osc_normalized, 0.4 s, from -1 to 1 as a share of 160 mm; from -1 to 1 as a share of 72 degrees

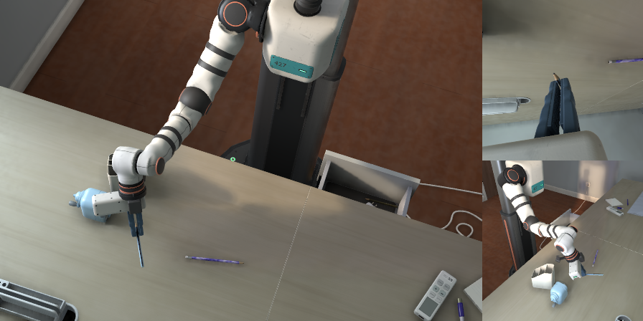R 589 -247 76, 40 25 -88, -52 85 0, 6. Camera 1308 163 1689, -53 -12 -84, -32 94 7

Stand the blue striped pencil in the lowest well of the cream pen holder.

[-0.011, -0.003, 0.047, -0.013, -0.004, 0.003, 1.00]
